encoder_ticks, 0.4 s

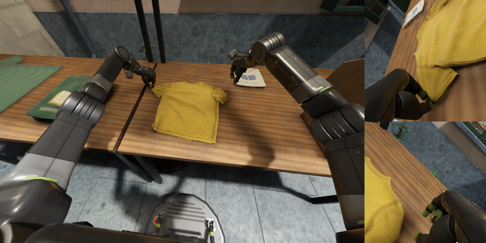R joints 86 28 -63 66 56 -69 24, 707 -183 926, 5 1 -100, 98 17 5, 19, tips 15 23 124, 15 71 125, 6 43 74, -10 40 66, -21 39 60. L joints 82 24 -46 33 80 -73 -65, 708 264 850, 12 7 -99, -47 88 0, 0, tips 15 -39 125, 16 -54 126, 6 -45 63, -10 -43 56, -22 -42 51. Torso joints 214. Base. Camera 134 9 1292, 60 8 -80, 11 -99 -1
3029,2367,1330,2799,2685,1263,2324,19,15,23,124,15,71,125,6,43,74,-10,40,66,-21,39,60,2978,2320,1519,2429,2961,1218,1303,0,15,-39,125,16,-54,126,6,-45,63,-10,-43,56,-22,-42,51,214,0,0,2048

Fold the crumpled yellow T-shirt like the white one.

3018,2380,1332,2867,2701,1251,2308,13,16,30,123,16,65,124,6,44,74,-10,40,65,-21,39,59,2978,2321,1519,2430,2961,1218,1304,0,17,-60,117,20,-33,118,6,-45,63,-10,-43,55,-21,-42,51,214,0,0,2048
